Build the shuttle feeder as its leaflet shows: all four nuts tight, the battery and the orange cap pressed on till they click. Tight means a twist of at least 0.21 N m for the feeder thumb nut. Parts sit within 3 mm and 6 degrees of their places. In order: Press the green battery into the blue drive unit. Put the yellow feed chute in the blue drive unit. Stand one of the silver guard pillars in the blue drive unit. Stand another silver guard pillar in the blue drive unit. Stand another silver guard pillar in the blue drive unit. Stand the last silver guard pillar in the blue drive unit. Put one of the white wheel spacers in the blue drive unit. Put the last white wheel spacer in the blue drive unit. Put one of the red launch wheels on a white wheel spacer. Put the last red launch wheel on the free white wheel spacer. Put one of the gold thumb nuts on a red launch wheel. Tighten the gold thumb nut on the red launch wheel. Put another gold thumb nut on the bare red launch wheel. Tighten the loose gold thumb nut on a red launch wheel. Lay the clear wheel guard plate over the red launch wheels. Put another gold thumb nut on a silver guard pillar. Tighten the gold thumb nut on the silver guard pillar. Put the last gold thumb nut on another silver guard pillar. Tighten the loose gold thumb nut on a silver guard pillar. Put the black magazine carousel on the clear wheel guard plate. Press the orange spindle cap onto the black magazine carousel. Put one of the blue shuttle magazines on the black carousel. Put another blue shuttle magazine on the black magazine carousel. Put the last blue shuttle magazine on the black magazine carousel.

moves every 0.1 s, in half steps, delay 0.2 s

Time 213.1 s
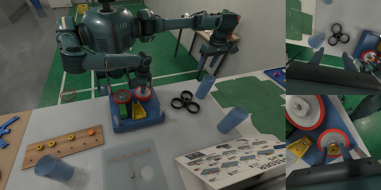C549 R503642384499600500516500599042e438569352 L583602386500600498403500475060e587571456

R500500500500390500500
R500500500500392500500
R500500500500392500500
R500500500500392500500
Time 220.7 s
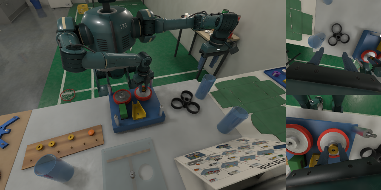C549 R502642384500600500586500551029e438567353 L583602386500600498403500475060e587571456

R502500498500564500500
R502500498500564500500
R502500498500564500500
R502500498500564500500
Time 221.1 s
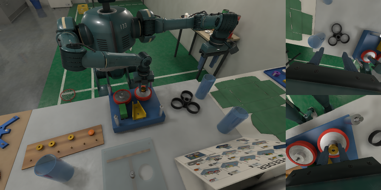C549 R502642384499600501600500508029e438566353 L583601386501600498403500475060e587571456

R502500498500564500500
R502502498500556500500
R502502498500544500500
R502502498500530500500
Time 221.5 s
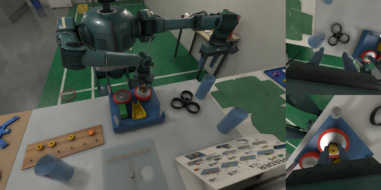C549 R502642384500600501593501463029e438565353 L583601386501600498403500475060e587571456

R502502498500518500500e502490504
R502502498500510500500e502490504
R500502498500506500500e502496502
Re500502500
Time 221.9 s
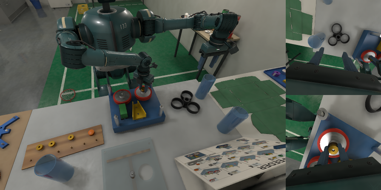C549 R503642384500600501582501443029e438564354 L583602386501600498403500475060e587571456

hold
hold
hold
R502502498500500500514
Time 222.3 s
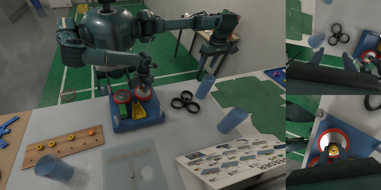C549 R503642384500600501580501441029e438563354 L583602386500600498403500475060e587571456

R502502498500500500513
hold
hold
R498502502500492500500
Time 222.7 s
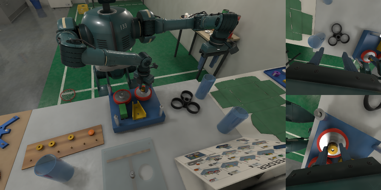C549 R503642384500600501580500440041e438563354 L583602386500600498403500475060e587571456

R498500502500458500500
R498500502500420500500
R498500500500400500500
R500500500500396500500
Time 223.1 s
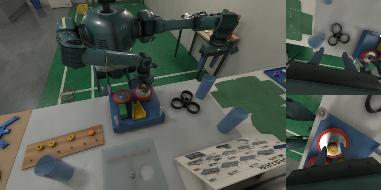C549 R503643384500600501587500450042e438564354 L583602386500600498403500475060e587571456

R500500500500396500500
R498500500500396500500
R500500500500396500500
R500500500500396500500
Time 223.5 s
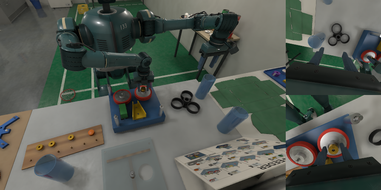C549 R502643384499600501598501521042e438567353 L583602386500600498403500475060e587571456

R500500500500396500500
R500500500500396498500
R502500500500396498500
R502500500500396500500
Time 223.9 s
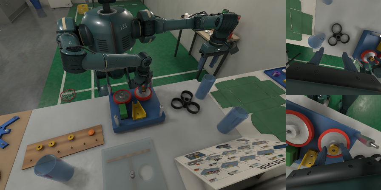C549 R502643384499600500557501582042e437569352 L583602386500600498403500475060e587571456

R500500500500398500500e502500500
R500500500500396500500
R500500500500396500500
R500500500500396500500
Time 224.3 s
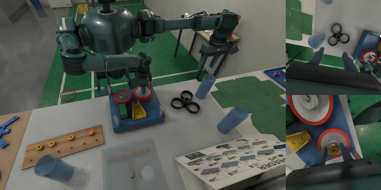C549 R503642384500600500485500599042e437570352 L583601386500600498403500475060e587571456

R500498500500396500500
R500500500500396500500
R500500500500396500500
R500500500500398500500
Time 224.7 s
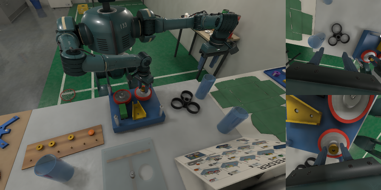C549 R503642384500600499421500562042e437571352 L583602386500600499403500475060e587570456

R500500502500396500500
R500500502500396500500
R500500500500396500500
R500500500500396500500
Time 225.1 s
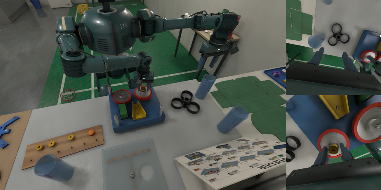C549 R503642384500600500400500501042e437572351 L583602386500600498403500475060e587570456

R500498500500396500500
R500498500500398500500
R500500498500398500500
R500502498500400500500
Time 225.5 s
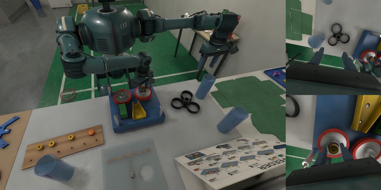C549 R503642384501600500427500432042e437574351 L583602386500600498403500475060e587570456

R500500500500416500500
R500500500500438500500
R500500500500462500500
R500500500500480500500
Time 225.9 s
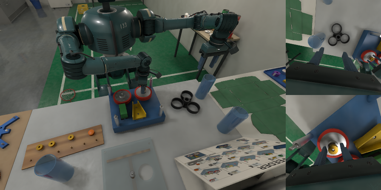C549 R503642384501600501496501400042e436574351 L583602386500600498403500475060e587570456

R502500502500492500500
hold
R500500500
hold
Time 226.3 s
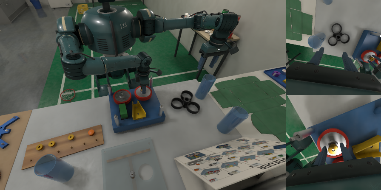C549 R503642384501600501515501401042e436575351 L583602386500600498403500475060e587570456

R500500500500500500493
R500500500
R500500500500500500493
R500500500500500500493
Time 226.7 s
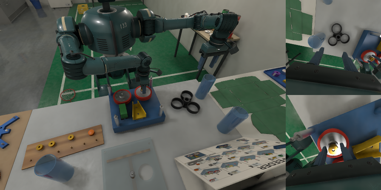C549 R503642384500600501515501401042e436575351 L583602386500600498403500475060e587570456

R500500500500500500493
hold
hold
R500500500500500500493
R500500500500500500504
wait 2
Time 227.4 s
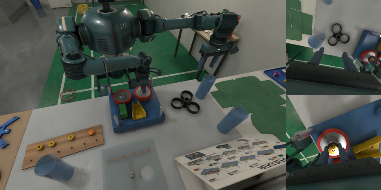C549 R503642384500600501515501401029e436575351 L583602386500600498403500475060e587570456

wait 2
R500500500500530500500
R500502500500560500500
R500502500500572500500
R500502500500572500500
R500502500500574500500
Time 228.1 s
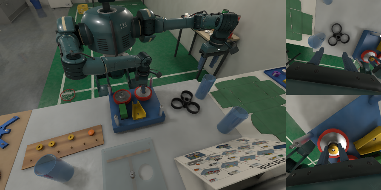C549 R503642384501600501488501401029e436575351 L583602386500600498403500475060e587570456

R500500500500574500500e502490502
R500500502500572500500
R500500502500572500500
R498500502500574500500
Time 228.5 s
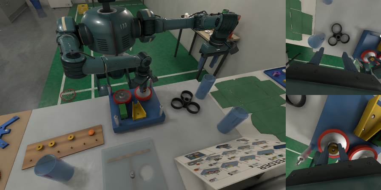C549 R503642384501600500439501420029e436574351 L583602386500600498403500475060e587571456

R498500502500574500500
R500500502500572500500
R500500502500572500500
R500500502502574500500
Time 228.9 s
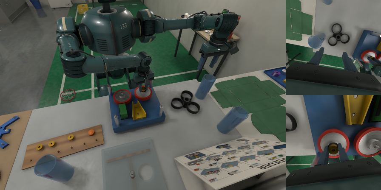C549 R503642384501600499410500456029e437573351 L583602386500600498403500475060e587571456

R502500502502574500500
R502500502500574500500
R502500502500572500500
R502500502500562498500
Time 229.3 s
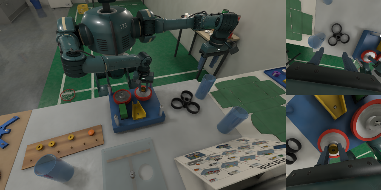C549 R503642384500600500401500514029e437572351 L583601386501600498403500475060e587571456

R502502502500548498500
R502502502500532500500
R502502502500520500500
R502500502500512498500
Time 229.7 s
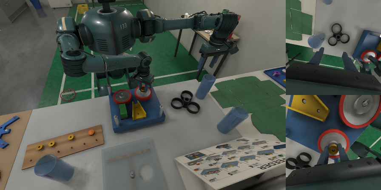C549 R503642384500600499415500552029e437572351 L583601386501600498403500475060e587571456

R502500502500506498500
hold
hold
R502500502500524500500
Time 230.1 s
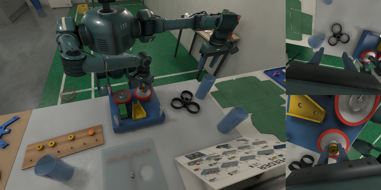C549 R503642384500600499419500558029e437572352 L583602386500600498403500475060e587571456

R502500500500550500500
R502500500500562498500
R502500500500562498500
R502500500500562500500e502490502
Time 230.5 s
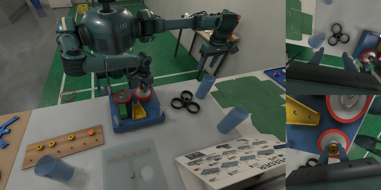C549 R503642384499600499434500575029e437572352 L583602386501600498403500475060e587571456

R502500500500562500500
R502500500500562500500
R502500500500562500500
R502500500498562500500
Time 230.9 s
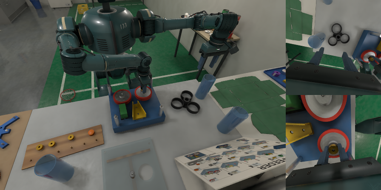C549 R502642384499600500473500596029e437570352 L583601386501600498403500475060e587571456

R502500498498560500500
R502500498500552500500
R502500498500542500500
R502500498498528500500
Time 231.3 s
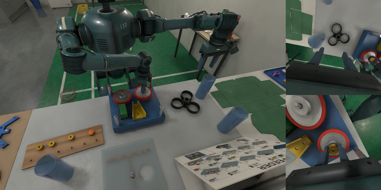C549 R502642384499600500516500599029e437569352 L583602386501600498403500475060e587571456

R502500500498518500500
R502500500498510500500
hold
R500502500500502500500
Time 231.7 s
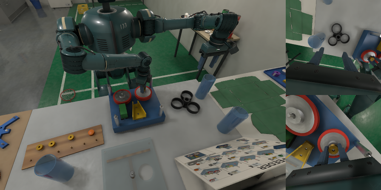C549 R502642384499600500535500594029e438569352 L583602386501600498403500475060e587571456

hold
hold
R500502500498528500500
R500502498498558500500
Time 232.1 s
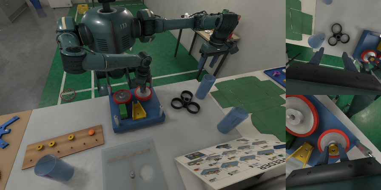C549 R502642384499600500536500593029e437569352 L583602386500600498403500475060e587571456

R500502498500572500500
R500502498500574500500
R500502498500574500500
R500502498500574500500
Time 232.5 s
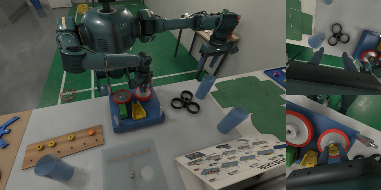C549 R502642384499600500569500572029e437568352 L583602386500600498403500475060e587571456

R500502498498574500500
R500502498498574500500
R500502498500574500500
R500502498500576500500e502488504
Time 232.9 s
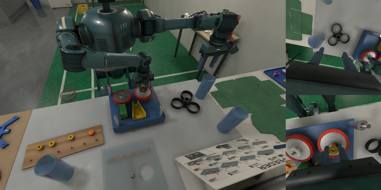C549 R502642384500600500594500533029e438567352 L583602386500600498403500475060e587571456

R500502498500576502500e502486504
R500502498500572502500
R500502498500562500500
R498504498500550500500
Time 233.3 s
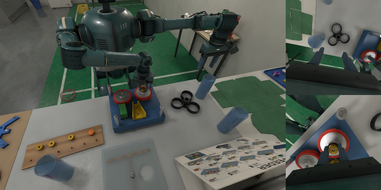C549 R502642384500600501598500480029e438565353 L583602386500600498403500475060e587571456

R498504498500534500500
R498504498500520500500
R500504498500512500500
R500504496
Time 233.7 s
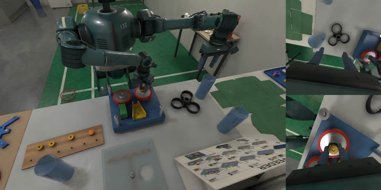C549 R503642384500600501583500445029e438564353 L583602386500600498403500475060e587571456

hold
hold
R500504496500500500515
R500504496500500500513
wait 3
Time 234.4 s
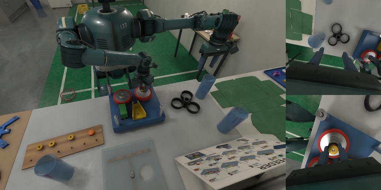C549 R503642384500600501581500441029e438564354 L583601386500600498403500475060e587571456

hold
hold
hold
R498504502500476502500
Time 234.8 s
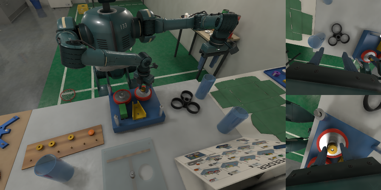C549 R503642384501600501581500441041e438564353 L583602386500600498403500475060e587571456

R498504502500436502500
R498504502500406500500
R500500500500396500500
R500500500500396500500
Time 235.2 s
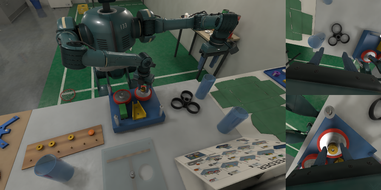C549 R503643384500600501591501458042e438565353 L583602386500600498403500475060e587571456

R500500500500396500500
R500500500500396500500
R500498502500396500500
R500498502500396500500
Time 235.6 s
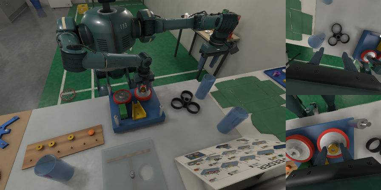C549 R503643384499600500592501540042e438567353 L583602386500600498403500475060e587571456

R500500500500396498500
R500500500500396498500
R500500500500396500500
R500500500500396500500
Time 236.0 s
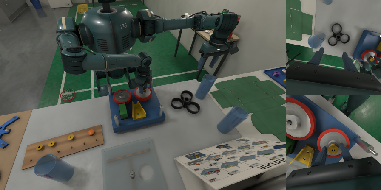C549 R503643384500600500539500592042e438569352 L583602386500600498403500475060e587571456

R500500498500398500500
R500500498500398500500
R500500500500396500500
R500500500500396500500
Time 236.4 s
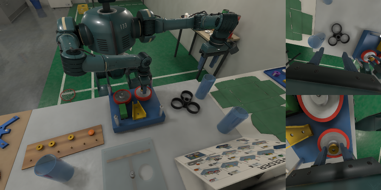C549 R503643383500600500466500594042e437571352 L583602386500600498403500475060e587571456

R500500500500396500500
R500500500500396500500e500498500
R498500500500396500500
R498500500500398500500
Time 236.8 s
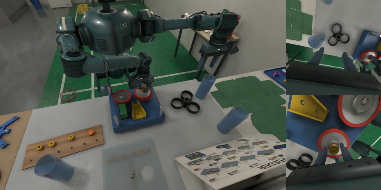C549 R503643383500600499415500553042e437572351 L583602386500600498403500475060e587571456

R500500500500398500500
R502498500500396500500
R500500500500396500500
R500502500500396500500
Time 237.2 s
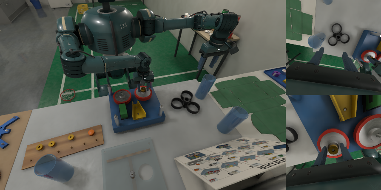C549 R503642384501600500404501472042e436573351 L583602386500600498403500475060e587570456

R500502500500396500500
R500500500500396500500
R500500502500396500500
R500500502500408500500
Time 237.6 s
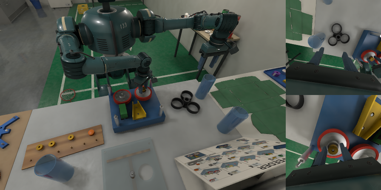C549 R503643384501600500449501414042e436574351 L583602386500600498403500475060e587570456

R502498500500428500500
R502498500500452500500
R500500500500472500500
R500500500500486500500
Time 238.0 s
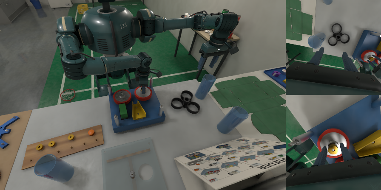C549 R503642384500600501507501400042e436575351 L583602386500600498403500475060e587570456

hold
hold
hold
R500500500500500500493
hold
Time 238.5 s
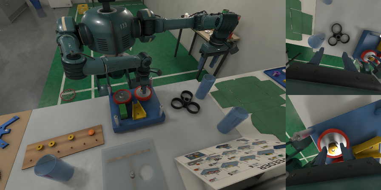C549 R503642384500600501516501401042e436575351 L583602386500600498403500475060e587570456

hold
R500500500500500500493
hold
R500500500500500500493
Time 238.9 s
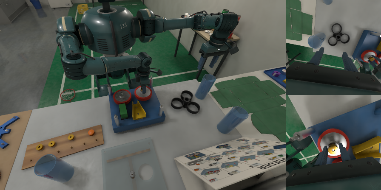C549 R503642384500600501516501401034e436575351 L583602386500600498403500475060e587570456

hold
R500500500500500500493
R500502500500500500504
hold
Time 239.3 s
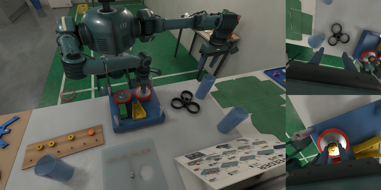C549 R503642384500600500516500401030e436575351 L583602386501600498403500475060e587570456

hold
hold
hold
hold
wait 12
